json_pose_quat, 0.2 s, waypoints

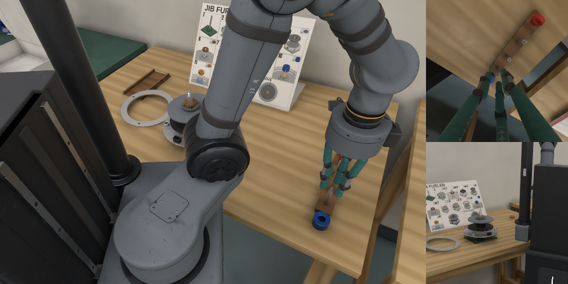R 411 172 96, -1 0 -100, 65 76 -1, 26. Base. Camera 174 -219 631, -5 71 -70, 100 1 -6
{"arm": {"position": [0.411, 0.172, 0.096], "rotation": [0.005, -0.344, -0.939, 0.001], "gripper": 0.026}, "base": [0.000, 0.000, 0.000]}

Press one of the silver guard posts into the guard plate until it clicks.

{"arm": {"position": [0.411, 0.172, 0.089], "rotation": [0.002, -0.344, -0.939, 0.000]}}
